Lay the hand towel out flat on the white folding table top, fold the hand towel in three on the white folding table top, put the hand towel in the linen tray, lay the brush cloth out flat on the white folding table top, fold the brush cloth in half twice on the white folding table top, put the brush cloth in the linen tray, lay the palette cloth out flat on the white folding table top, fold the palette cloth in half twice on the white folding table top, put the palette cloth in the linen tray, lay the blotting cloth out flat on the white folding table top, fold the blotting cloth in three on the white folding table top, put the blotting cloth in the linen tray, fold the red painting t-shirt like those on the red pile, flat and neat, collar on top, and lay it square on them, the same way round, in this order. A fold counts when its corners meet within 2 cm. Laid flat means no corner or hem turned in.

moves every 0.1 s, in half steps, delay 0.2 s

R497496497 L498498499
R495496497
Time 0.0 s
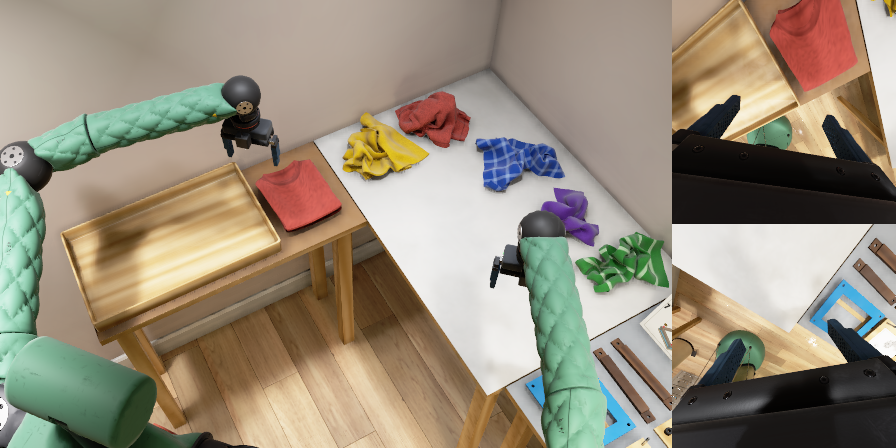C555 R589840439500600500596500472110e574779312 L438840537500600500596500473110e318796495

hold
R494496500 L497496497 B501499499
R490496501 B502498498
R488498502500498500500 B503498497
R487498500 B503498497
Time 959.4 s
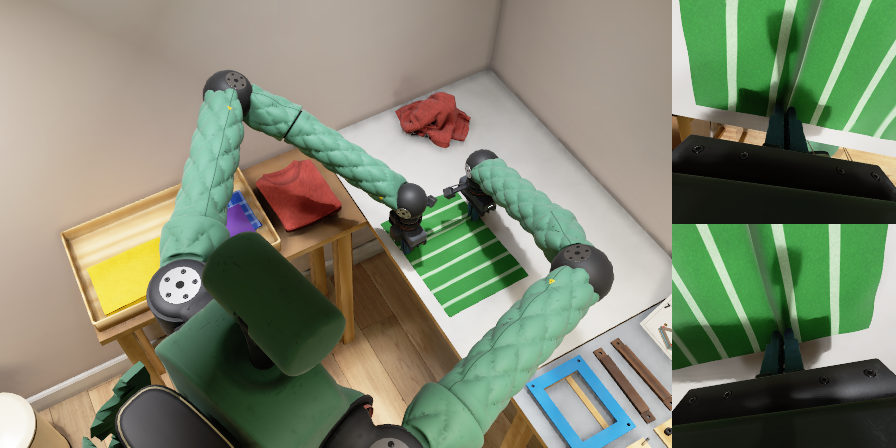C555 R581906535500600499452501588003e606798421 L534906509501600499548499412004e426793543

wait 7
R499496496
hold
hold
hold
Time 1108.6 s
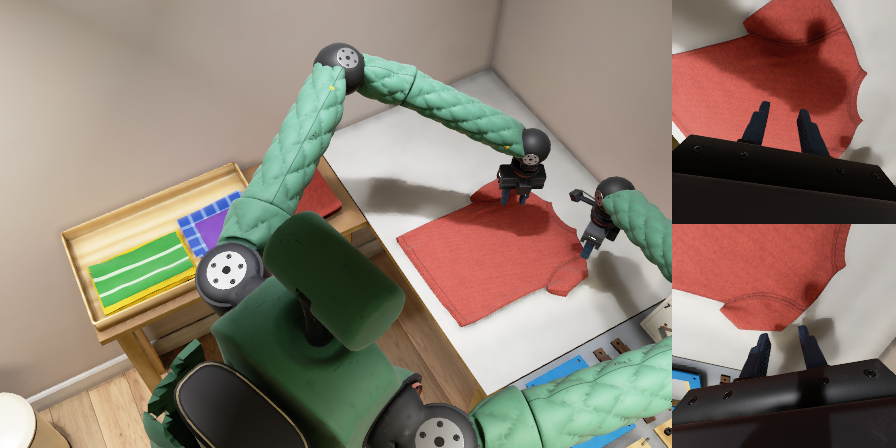C555 R646885493496600497555504584038e659782376 L603882528496600499600504500042e490774543

R495498485503466497500 L463492432501532496500
R493500485503466497500e501510502 L462498430499532496500
R494504487501466498500 L462502428499532498500
R494506487502466499500 L462508422500534500500e508508500
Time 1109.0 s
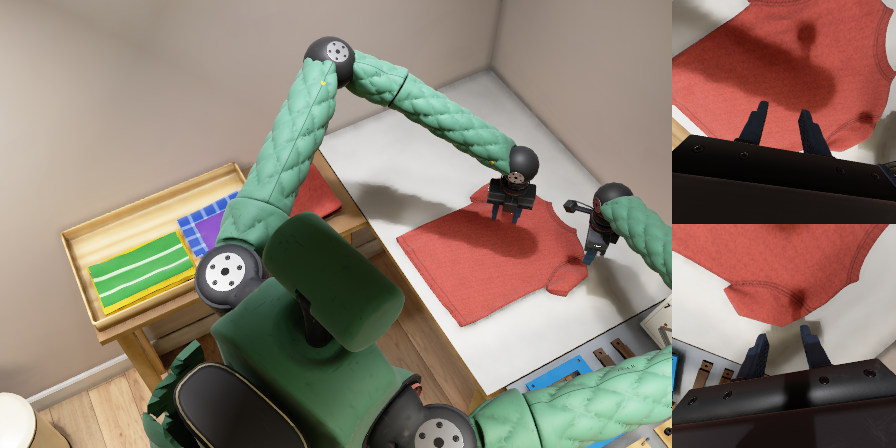C555 R646885489499600499532501595043e660783372 L595880513500600500597500476042e485771544

R493508485500466500500 L461514420498534501500
R496508487500466500500 L461516418498532501500e516512497
R494510487500466500500 L458518415500532500500
R494508487500466500500 L459516414500532500500
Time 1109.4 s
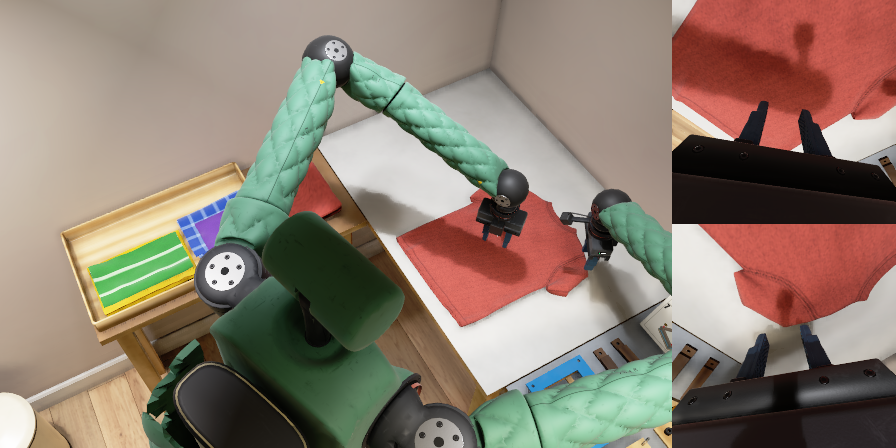C555 R645887487500600500508500600043e661783370 L588883497500600500588500453042e485770544

R492508488500466500500 L462514415498532501504
R493510490500466500500e498512509 L463514417498532501500e531512491
R494510487500466500500 L460516416500534500500
R494508487500466500500 L459518418500534500500
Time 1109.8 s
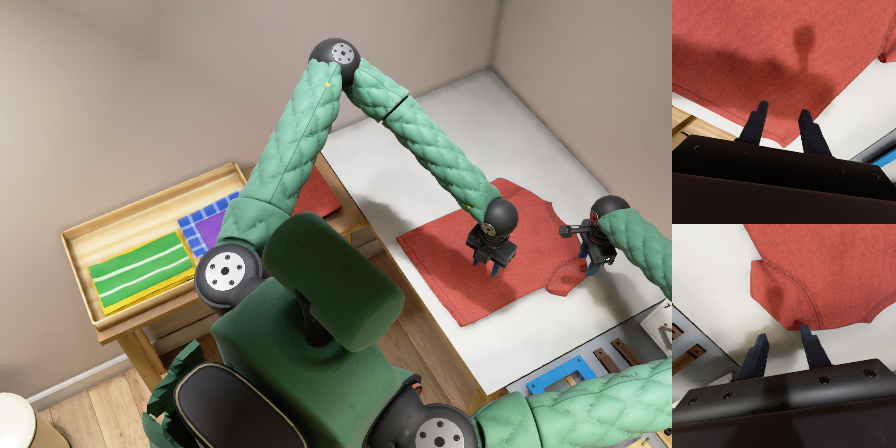C555 R644890484499600500483500598043e661785368 L580887479500600500575499434042e488771543

R494512487500466500504 L459520418500532500500
R493510490500466500500 L459518420500532500500e539518484
R493508490499468498500e498512509 L462516424500532500500
R493504492499480498500 L475508451498520501500
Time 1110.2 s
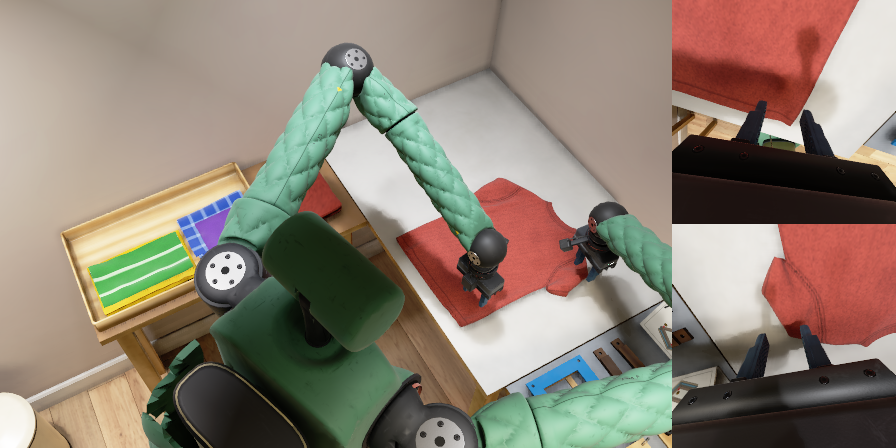C555 R643893482499600500458500591043e662786366 L572891462500600500557500418046e495773540

R495498497500494500497 L488500483498506501503
hold
R498496501500500500500
L498498501500500500496
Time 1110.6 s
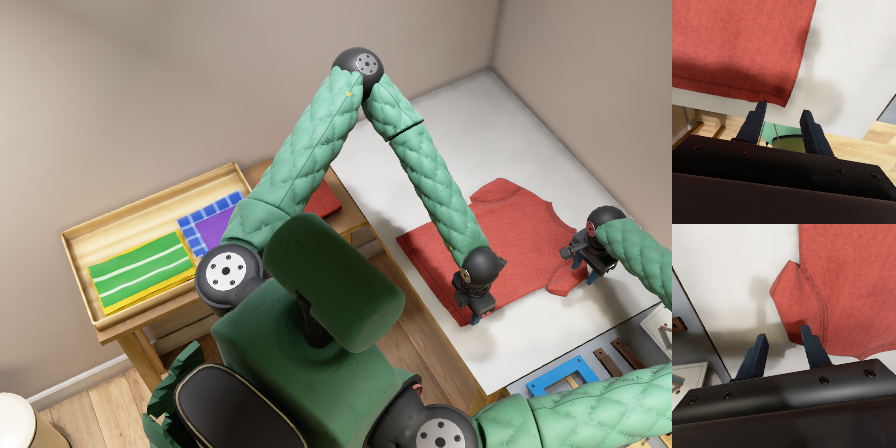C555 R643894480500600499448500585044e662787366 L568893454500600499546499411046e500773538

hold
hold
hold
hold
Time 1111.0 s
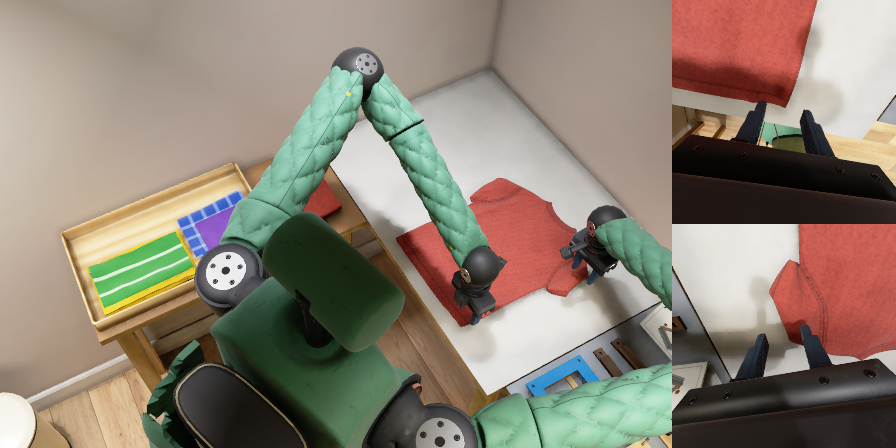C555 R643894480499600499448500585044e662787366 L568893454500600499546500411044e500774538

hold
hold
R499498502 L500500500
R499500502 L501502502
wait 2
L498498499
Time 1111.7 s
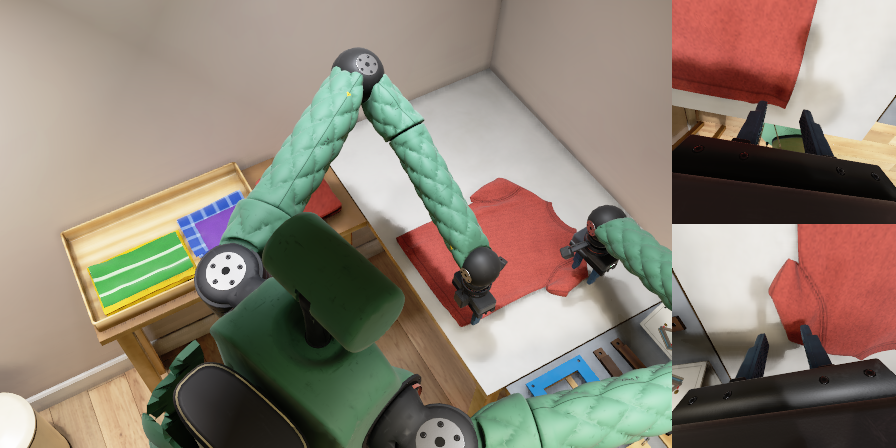C555 R643894481499600499448500585044e662787366 L568894454500600499546500411044e500774538

hold
R498504501502500501500 L498504499502500499500
R497516503507500502500 L495520497504500501500
R497528503509500503500 L494534495505500503500
R497534503510500505500 L494538495505500503500
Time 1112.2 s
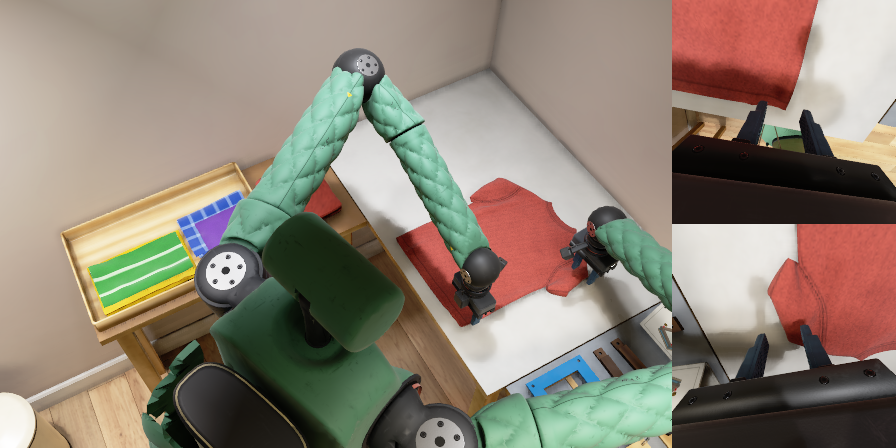C555 R643895481499600501448499585044e662788366 L568895454500600500546500411044e501774538

R497526503509500503500e500528506 L495530497
R496512501505500503500 L495514497
L496502499
R496496499
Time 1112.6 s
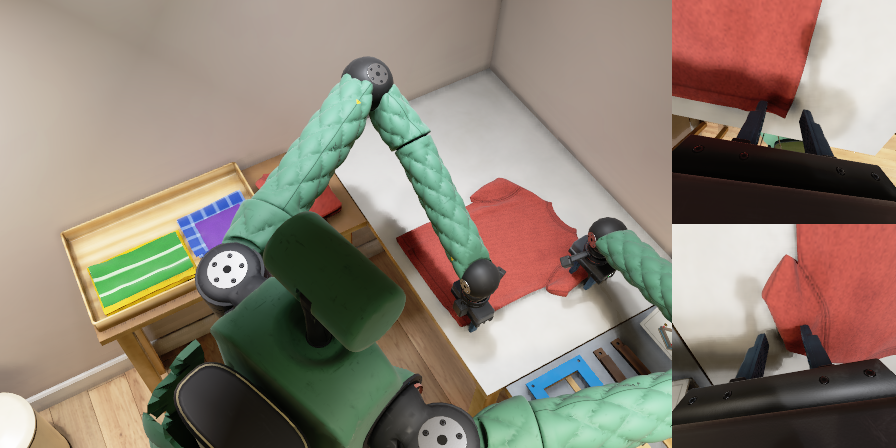C555 R643902482496600507448492585044e662793364 L568902453498600503546503411044e505779536

hold
hold
hold
L499498498
hold
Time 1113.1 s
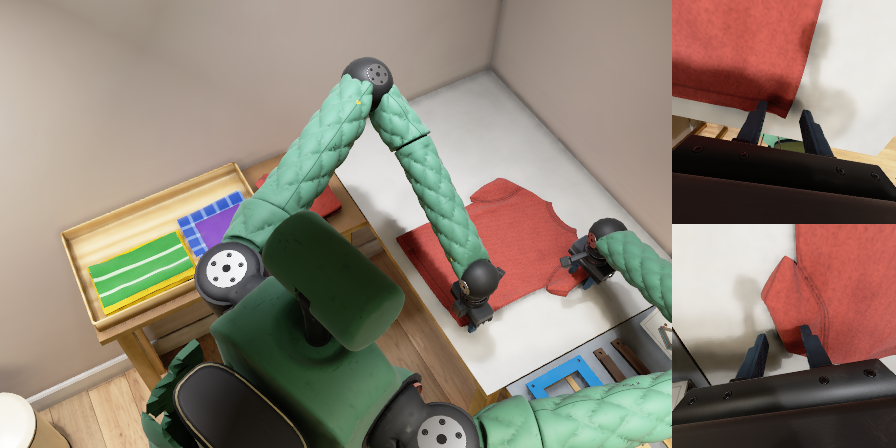C555 R643902482495600507448491585044e663793364 L568902453498600503546503411044e505779536

hold
hold
R499502498 L498500501
R499506498 L498504501
R498508499 L498508499
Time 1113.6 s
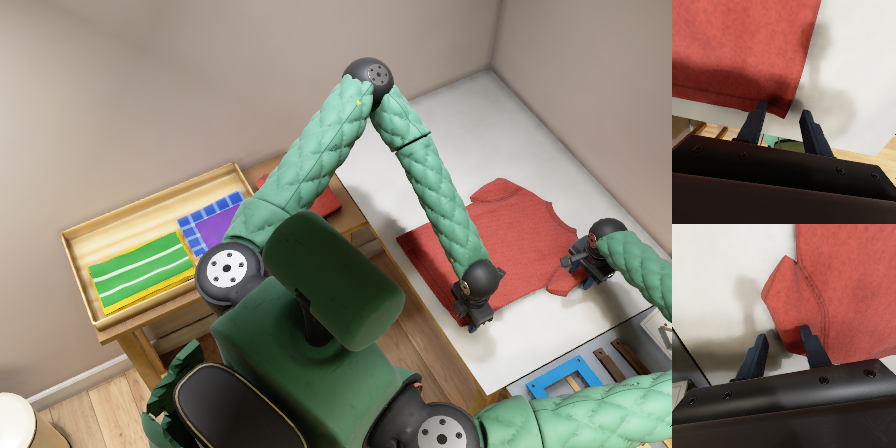C555 R643902482495600507448491585044e663793364 L568902453499600503546503411044e506779536

R496508501 L498508499
R498508501 L498508499
R498508499 L498506501
L498504499
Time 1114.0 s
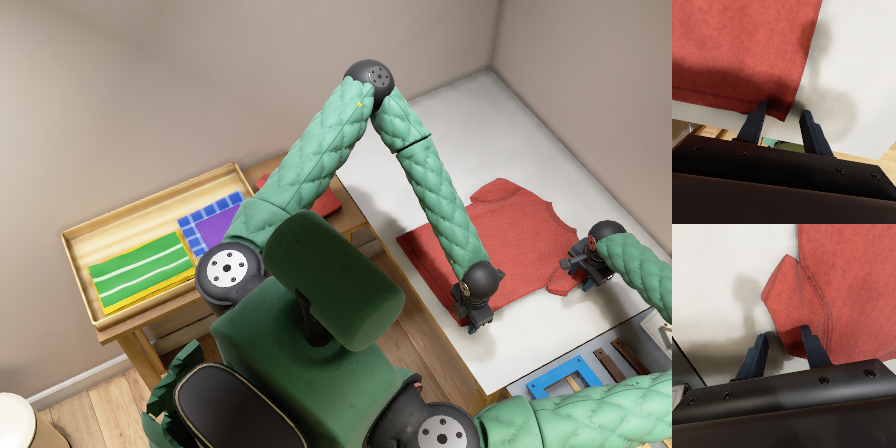C555 R643904482495600507448491585044e662794364 L568904453498600503546503411044e506781536

L498500499
hold
hold
R498498501 L498498501
R498500501 L498500501
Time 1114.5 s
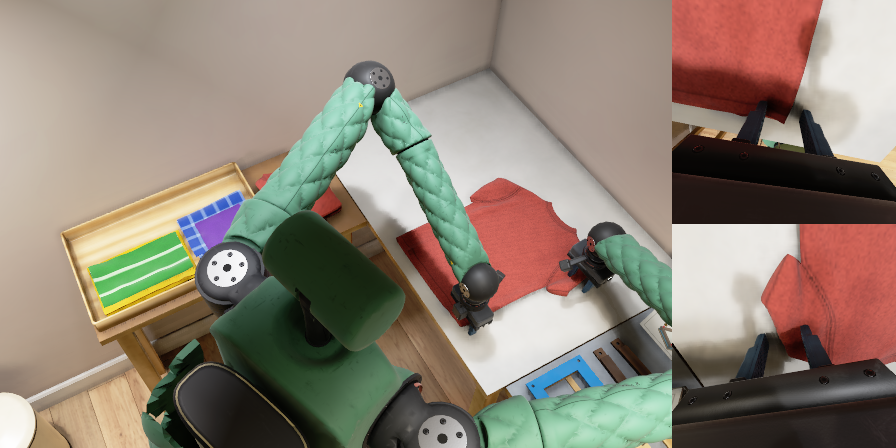C555 R643905481495600507448491585044e662795364 L568905453498600503546503411044e506782536

R496502501 L498502501
R496504499 L498504499
L498504499
R498504499 L498504501
R496504501500500500495 L496504501500500500494
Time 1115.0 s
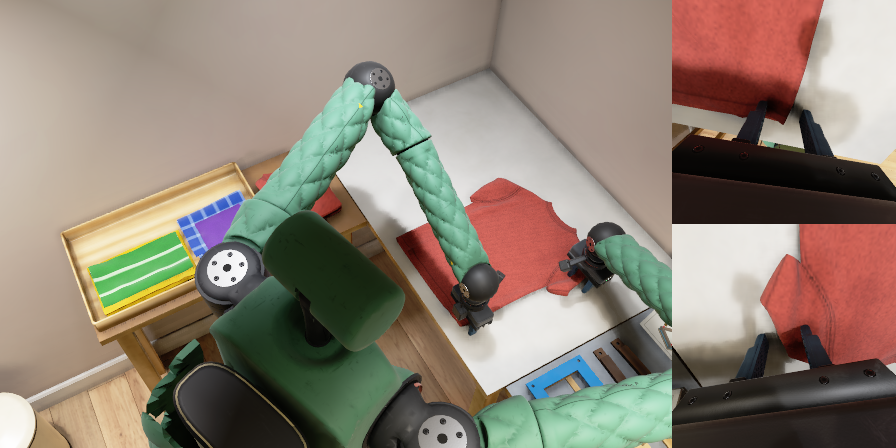C555 R643906482495600507448491585044e662795364 L568906453498600503546503411045e507782536

R494502502 L495504504
R493502504500500500491 L495504506500500500490
R493502506 L493502506
R493502506502500499495 L493502506500500500495
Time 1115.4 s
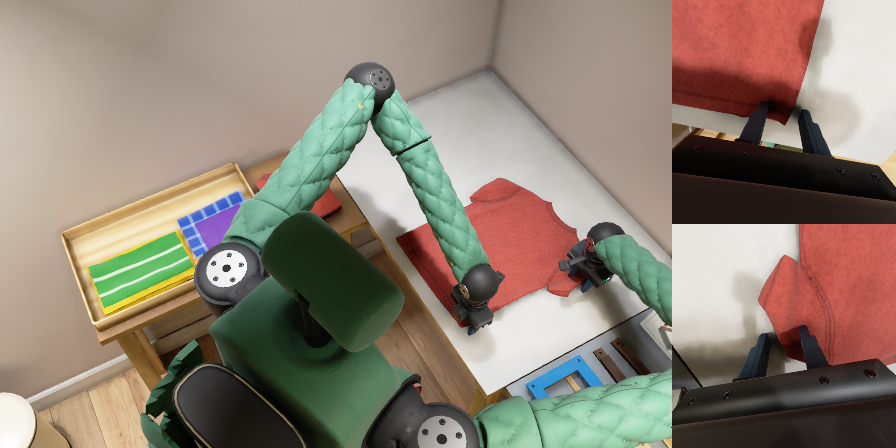C555 R643906482496600507448492585039e662795365 L568906453498600503546504411039e507782536

R493502506 L493502506
R493502504500500500495 L495502504500500500494
R493500504 L495502506
R493500504500500500495 L495504506500500500496
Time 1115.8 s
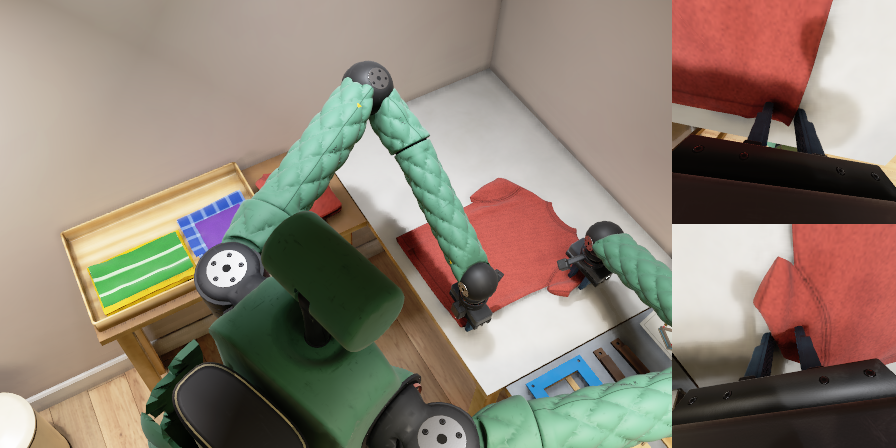C555 R642906483496600508448491585030e662796365 L567906454498600504546504411029e506782536

R493502504 L493502506
R495502504499500498495 L493502504499500498495
R495502504 L493502506
R495502504500500500495 L493504506500500500495
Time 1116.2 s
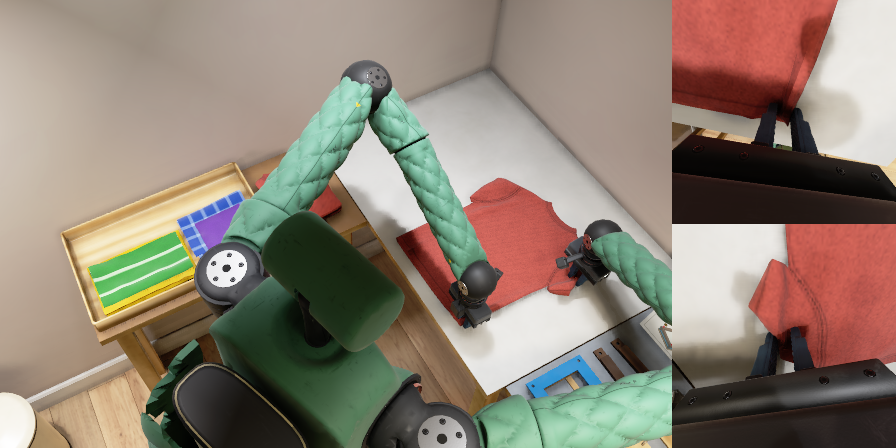C555 R641906484495600508448491585019e662796366 L567906455498600504546504411019e505782537

R493502504
R495502504500500500497 L495502504500500500497
R495502504 L493502506
R494502502
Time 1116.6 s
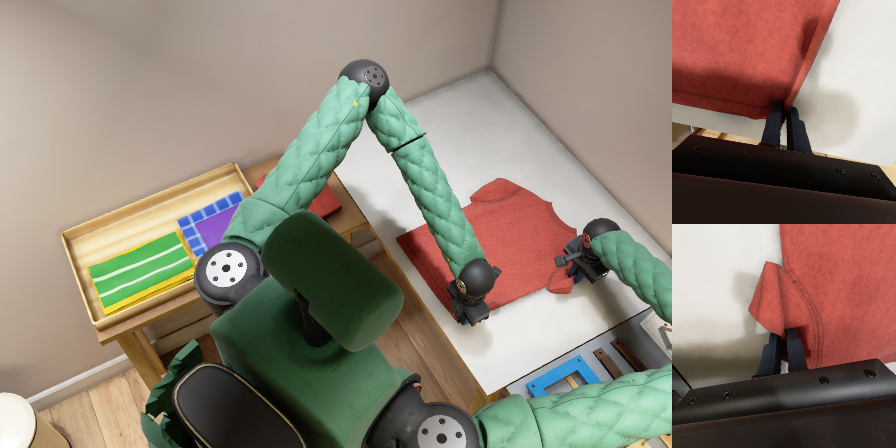C555 R641906485495600508448491585010e662796367 L566906456498600504546504411009e504782537

hold
L494504502
hold
L496502501
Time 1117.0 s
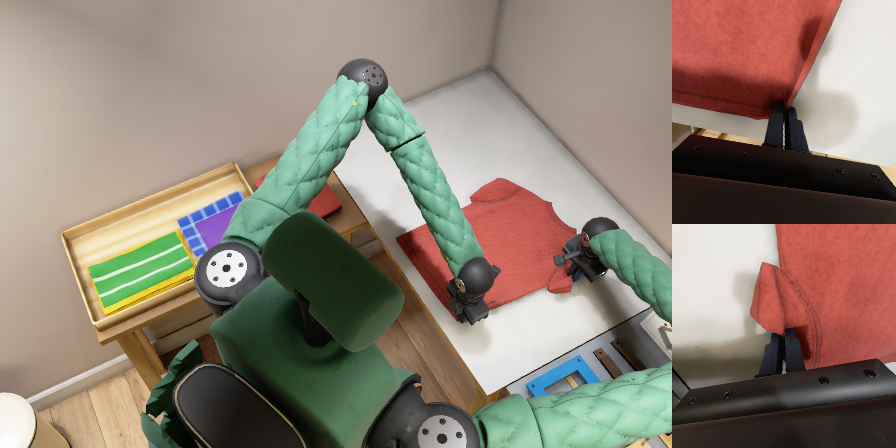C555 R640906486495600508448491585006e662796368 L566906457498600504546504411005e503781538

R498502499498500499490
hold
R496504501500500500500
L496504499
R498502499
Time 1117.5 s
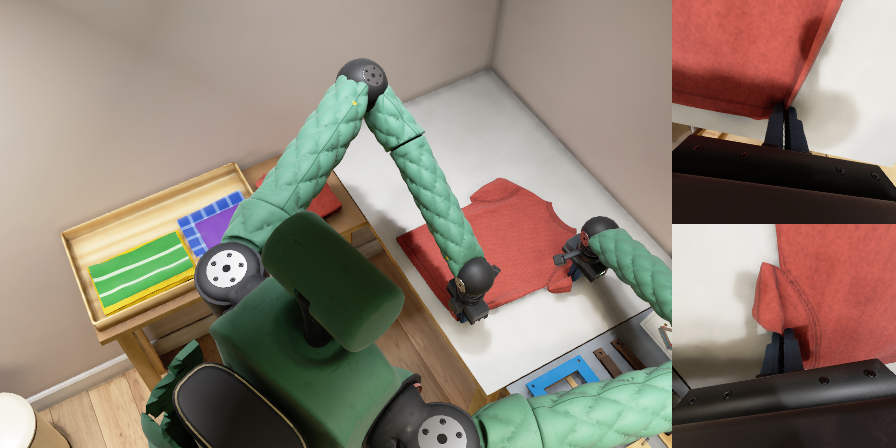C555 R640906486496600507448492585004e661796369 L566906457498600504546504411005e503781538

hold
hold
L496502499
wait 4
L496504501
R498504499
hold
L496502499
R498502499
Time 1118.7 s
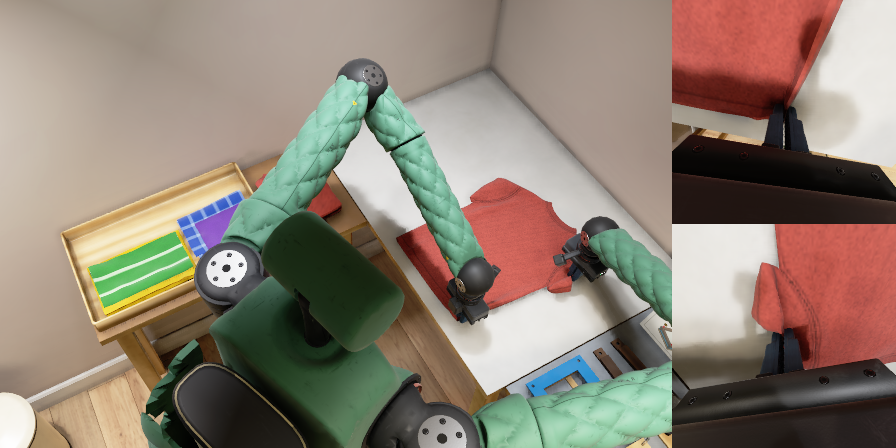C555 R640906486495600508448491585004e662796368 L566906457498600504546504411005e503781538

hold
L496504499
R498504499
hold
R498502499 L496502501
hold
L496504499
hold
hold
R498504499
L496502499
hold
R498502499
L496504499
hold
hold
R498504499 L496502499
hold
hold
R498502499 L496504501
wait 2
L496502499
R498504499
hold
L496504499
R498502499
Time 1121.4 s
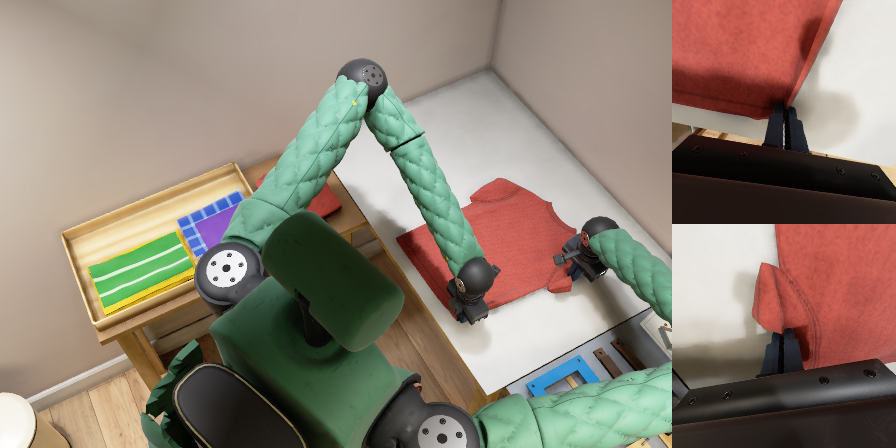C555 R640906486495600508448491585004e662796368 L566906457498600504546504411005e503781538

hold
hold
R498504499 L496502499
hold
hold
hold
L498498501
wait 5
L496500499
L496502499
R498502499
L498500499
hold
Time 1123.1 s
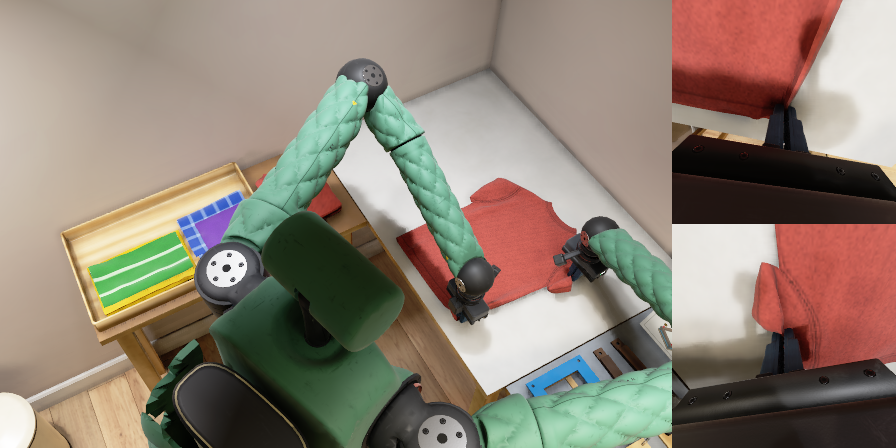C555 R640906486495600508448491585004e662796368 L566906457498600504546504411004e503782538

R498500499
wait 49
R497500497 L496498499
hold
R498498499
hold
hold
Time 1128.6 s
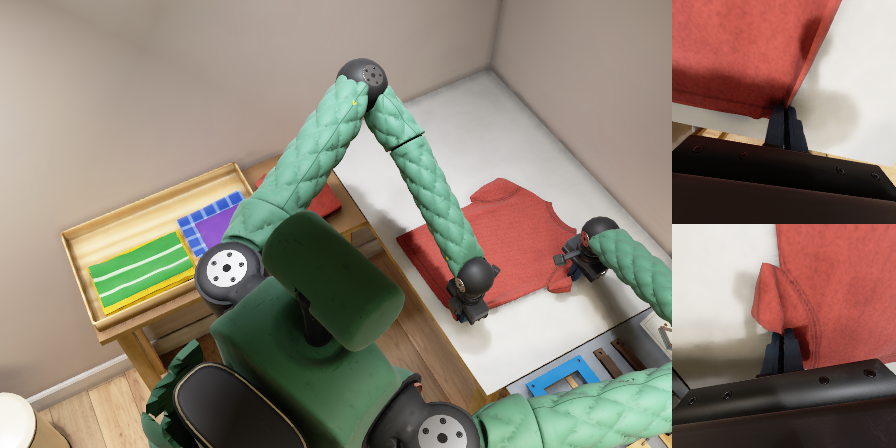C555 R640906486495600508448491585004e662796368 L566906457498600504546504411004e503781538

R498496499
R497484503497500497500 L498490501496500499500
R496470507492500494500 L499482502493500498500
R493464511492500494500 L495478506494500495495
R489464512493500496500 L493478504495500497500
R489464514495502497500 L493478506
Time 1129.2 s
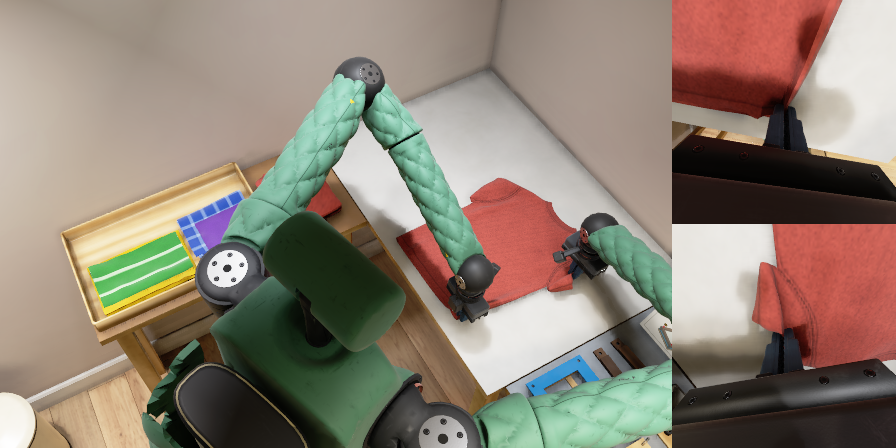C555 R640903487497600505448494585004e661794370 L566904458499600501546502411004e500781539

R488464516495502497500e489488539 L493478506
R487468521495502497500 L492482509
R487472525495502497500 L491484513
R487476525495502497500 L490484516498500499500
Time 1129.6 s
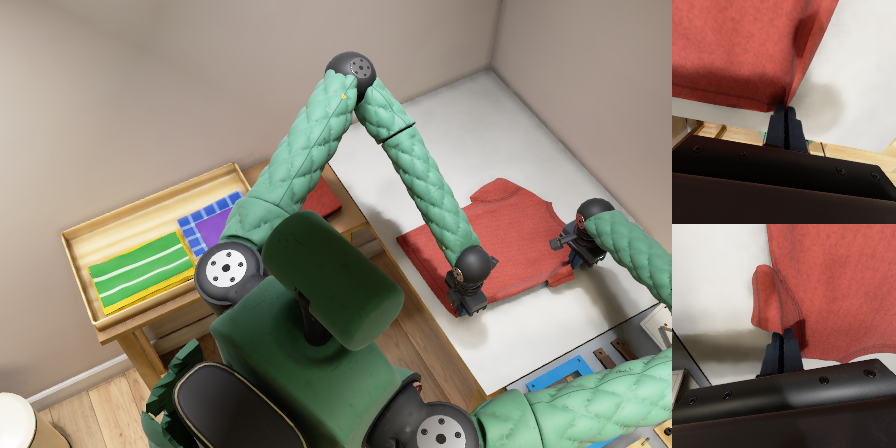C555 R638896489499600501449499586004e660790374 L565900459500600499546499411003e496779541

R483476526 L489484514
R483478526497502497500 L489488514495500497500
R483482528497504497500 L489490514495500497500
R481488529493504496500e478502559 L489492514493500496500
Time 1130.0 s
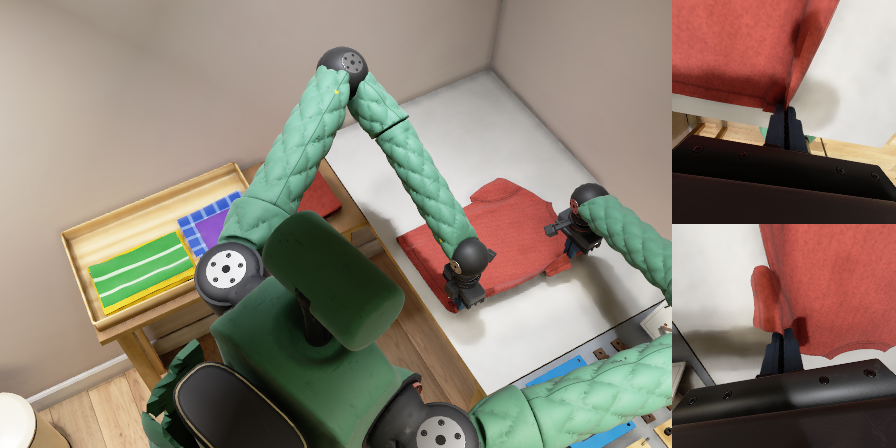C555 R636891495501600498450502586004e658788380 L563897462500600498546498411003e491777543

R481492529490502495500 L491494513490500495500
R481494529489502493500 L490496516489500493500
R481500527487504491500 L490498516487500491500
R481500529487504491500 L490496516487500491500
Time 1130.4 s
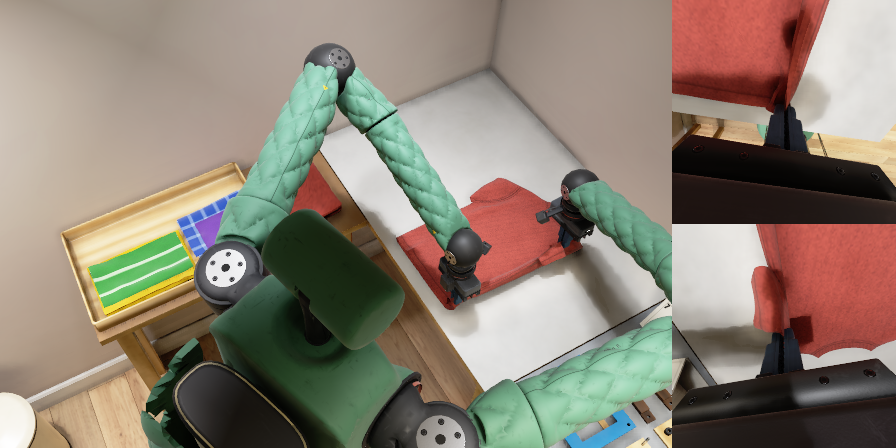C555 R633889501504600493452508587004e655786389 L562896465503600493546492412003e484777546

R481502529485504492500 L489498514485500492500
R485504525483502491500e457512578 L491500511483500493500
R486508523482502489500 L491502513483500491500e447528512
R486510523484502488500 L493504512483500491500
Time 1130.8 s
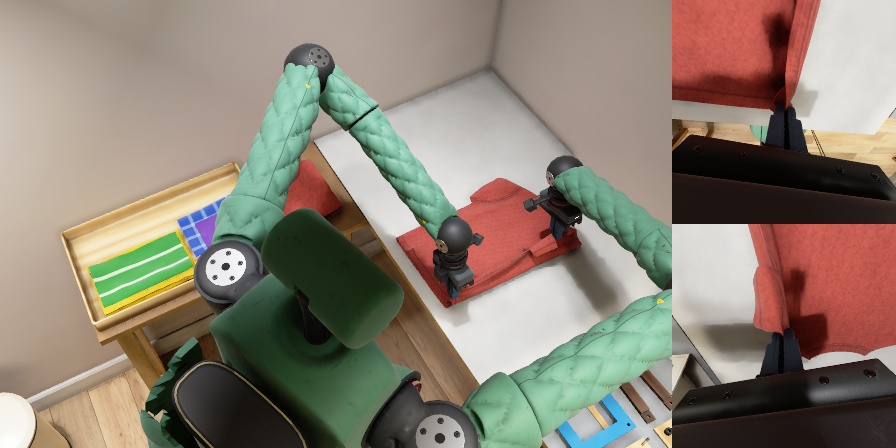C555 R629890507509598483455519587004e649786401 L560896469509598483545481413003e472780550

R488512522482502489500 L493502511482500489500
R489512520483502491500 L492504509480500489500
R489514518482502489500e447528572 L493506506480500489500
R490514516482502489500 L496508507481500491500
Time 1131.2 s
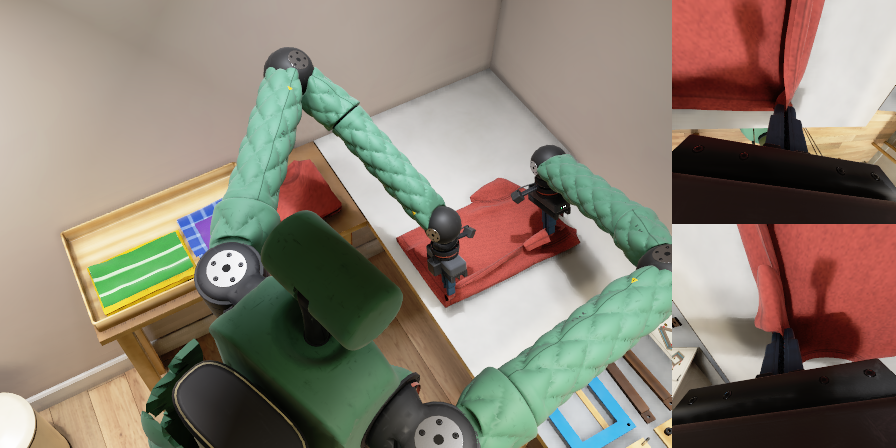C555 R626892513516594470458534584004e641787415 L559897472515594470543467416003e460785552

R490512516483502491500 L495508506483500491500
R494512508489500493500 L497506503
hold
R501494496 L501496496500500500500
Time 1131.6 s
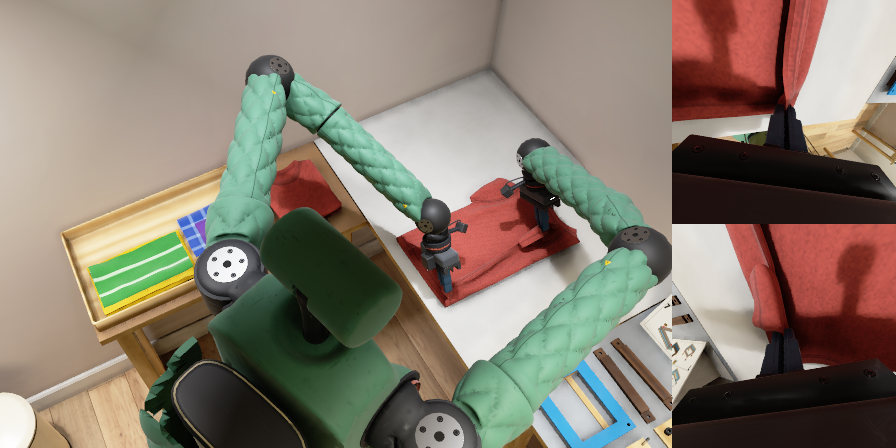C555 R624896517521588457462548580004e631791427 L557899474522588457541452422003e449793554

hold
hold
hold
R499498498
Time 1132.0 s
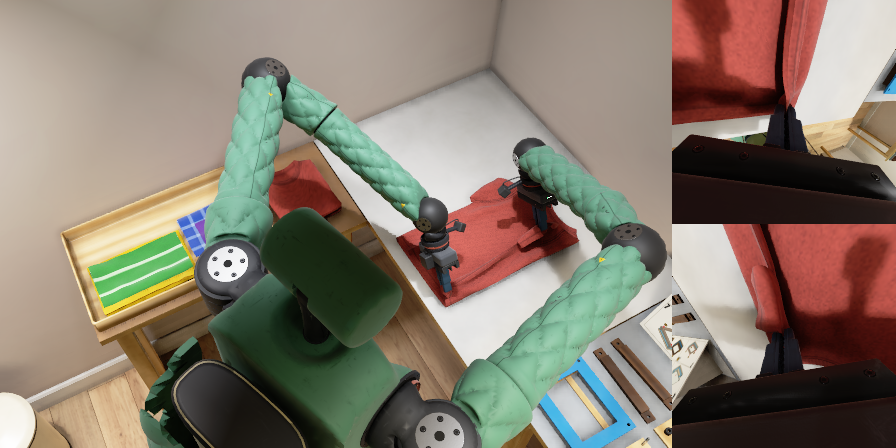C555 R624896518523587457463549579004e630791428 L557899474523587456540451423003e448793554

R501498498 L499498496
R503500495 L500498494
hold
hold
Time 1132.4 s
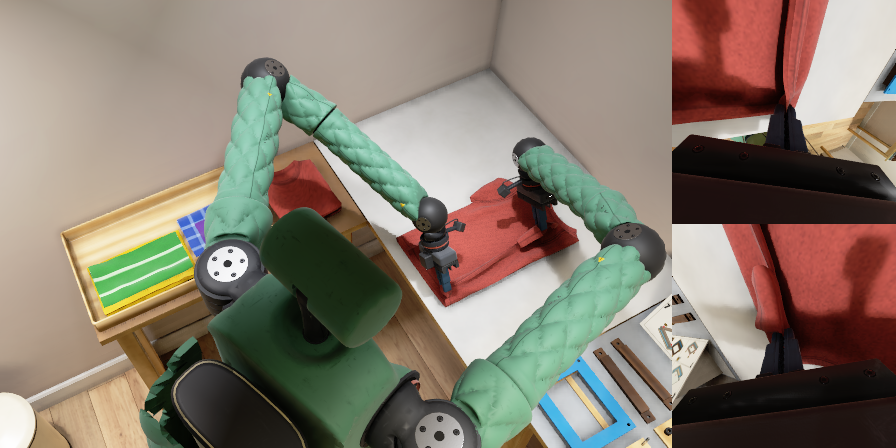C555 R624896518523587457463549579004e630791428 L557899474523587456540451423003e447794554

hold
hold
R498502501493500498500 L498502501493500498500
R496510501488500493500 L497504503488500493500
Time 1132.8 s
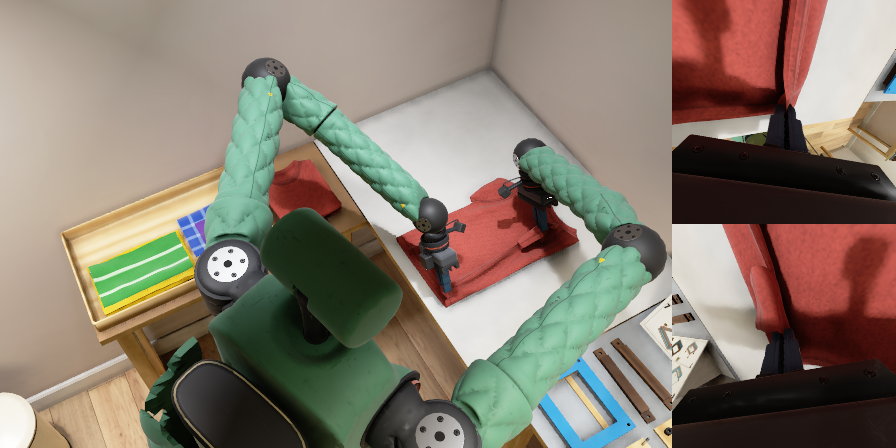C555 R624897518523587457463549579004e630791428 L557899474523587456540451423003e448794554

R495516504485500492500 L493508506485500492500
R497514503484500490500 L493506506484500490500
R497514503483500493500e446540550 L493508504483500491500
R499512502483500493500 L492508502483500493500
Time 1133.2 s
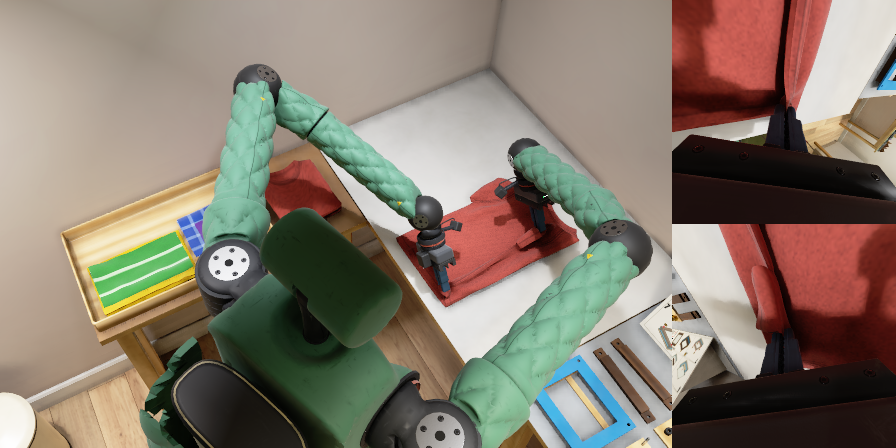C555 R623899519526582449465557574004e626794433 L556900475526582449538443427003e442798554

R501512502484500490500 L495508504485500492500
R500514500487500491500 L497508505487500491500
R499510498492500494500 L499506502490498495500
L499500498
